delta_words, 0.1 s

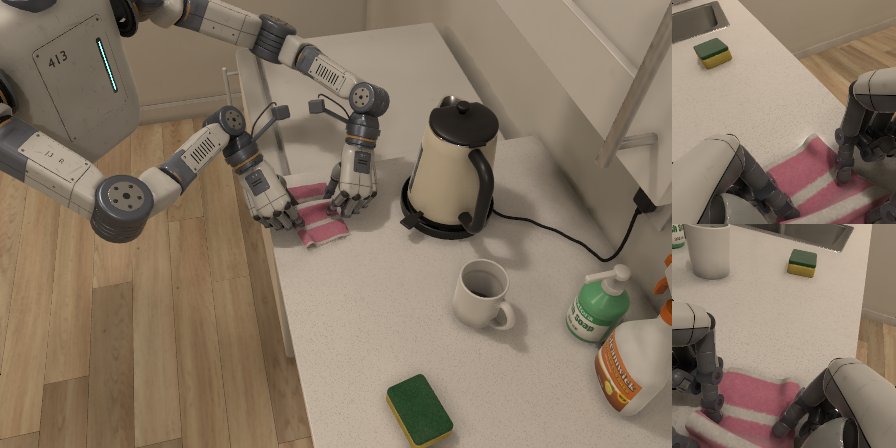R -71 857 734, 44 89 12, 28 0 -96, 23, tips 16 12 125, 16 57 126, 7 44 74, -10 40 66, -21 39 59. L -7 857 753, -40 92 -8, -19 0 98, 15, tips 17 -16 124, 17 -47 124, 6 -44 74, -10 -40 66, -22 -39 59. Camera 1782, 0 77 64, 100 0 0

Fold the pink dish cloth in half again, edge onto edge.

R left 1 down 5 away 1 tipleft 1 close 2t499500500i501494499m500500500r500501499l500500500 L down 4 tipaway 0 close 15t498486499i501508497m500500497r500500497l501500497
